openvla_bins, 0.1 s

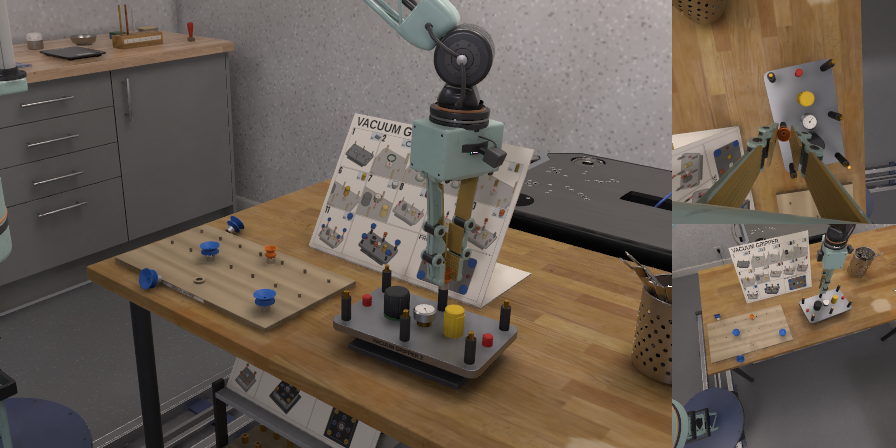R 177 69 1231, -4 93 35, -83 17 -53, 24. Base. Camera 650, 0 -93 -37

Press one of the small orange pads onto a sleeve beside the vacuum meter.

128 128 128 128 128 128 55 128 128 128
